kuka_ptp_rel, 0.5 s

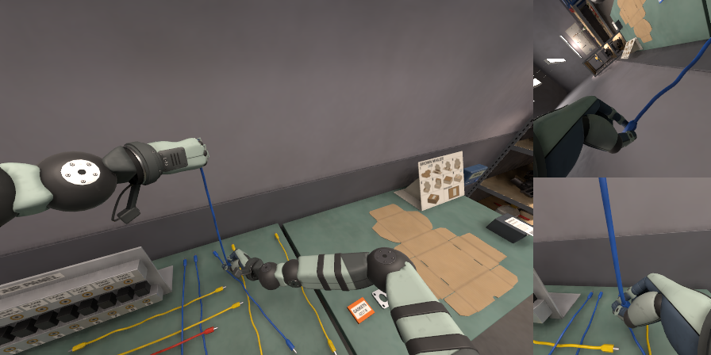R joints 81 8 61 92 -3 25 -22, 456 193 977, -18 78 -59, 97 23 0, 0, tips 10 37 102, 15 40 104, 5 38 52, -9 36 47. L joints 147 66 88 131 58 10 -119, 475 202 1419, 94 25 -22, -26 97 -1, 2, tips 14 -29 104, 13 -49 105, 5 -38 53, -9 -37 47. Torso joints 845. Base. Camera 142 11 1595, 81 9 -58, 11 -99 0

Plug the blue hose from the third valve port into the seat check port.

R: PTP_REL {A1 -0.24, A2 -1.54, A3 0.35, A4 -0.88, A5 0.54, A6 0.61, A7 0.56}
R: SET_thumb({thumb_x 0.5, thumb_y 2.3, thumb_z -2.1})
R: SET_index({index_x 0.4, index_y -1.1, index_z -1.0})
L: GRIP(0.0)
